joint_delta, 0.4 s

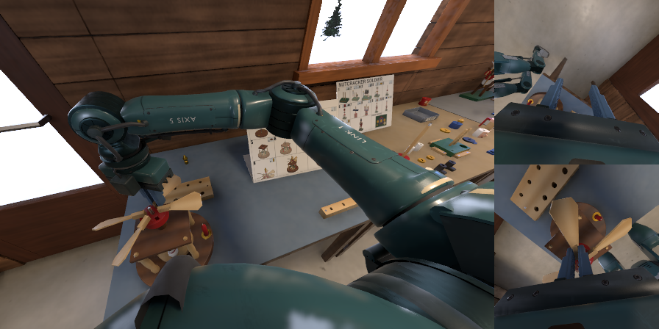R joints 93 -1 -86 87 -88 94 119, 390 94 223, 0 0 -100, -52 -86 0, 8. L joints 107 93 -87 110 97 -109 -45, 327 469 285, 0 -1 -100, 89 45 0, 51. Torso joints 396. Base. Head -20 43. Camera 107 -28 548, 68 -25 -69, -34 -94 0

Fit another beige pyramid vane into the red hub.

R494499495497494495492498 L500499500499500500500500 B500500500 E499500
